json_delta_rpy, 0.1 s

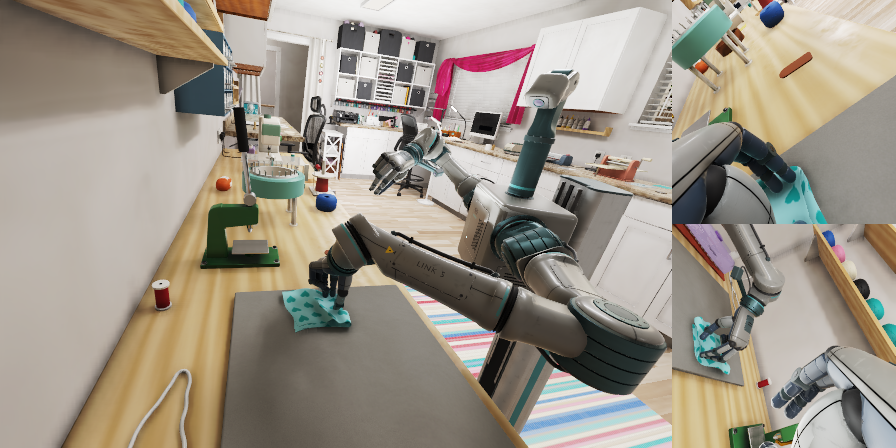R 417 26 220, 54 17 -82, 26 90 35, 30, tips 15 25 122, 24 70 123, 6 70 123, -8 31 79, -18 32 70. L 469 296 30, 0 0 -100, -52 86 1, 34, tips 15 -23 122, 24 -72 123, 6 -72 123, -9 -31 79, -18 -32 70. Camera 402 848 431, 13 -92 -37, -98 -19 11

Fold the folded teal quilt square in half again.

{"right": {"grip": 0.32}, "left": {"grip": 0.39}}
